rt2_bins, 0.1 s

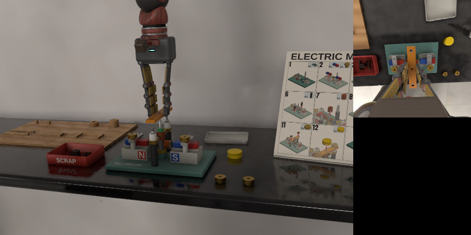R 440 -484 151, 0 0 -100, -28 -96 0, 23. Camera -516 -565 376, 97 4 -26, 3 -100 -5

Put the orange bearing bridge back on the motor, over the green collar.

0 128 128 126 128 128 128 221
